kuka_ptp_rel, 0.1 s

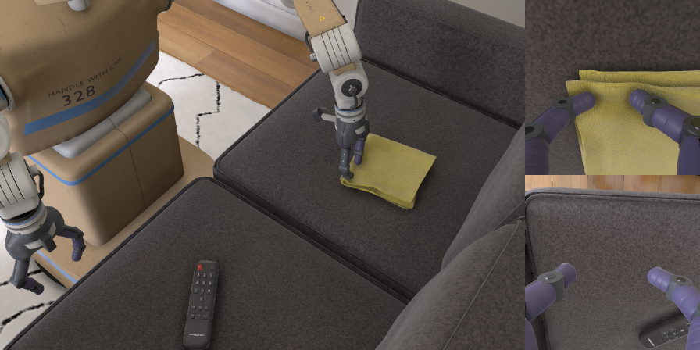R joints 158 52 -116 125 -84 28 68, 398 -337 137, 0 0 -100, 0 100 0, 62, tips 0 -40 146, 0 39 147. L joints 127 16 -116 60 -70 14 57, 627 251 34, 17 3 -98, -18 98 0, 29, tips 0 23 146, 0 -22 147. Torso joints 36. Camera 972 -488 942, -41 50 -76, 78 62 -1

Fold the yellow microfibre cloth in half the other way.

R: GRIP(61.8)
L: PTP_REL {A1 0.00, A2 -0.04, A3 -0.02, A4 -0.07, A5 0.00, A6 0.04, A7 -0.03}
L: GRIP(29.6)
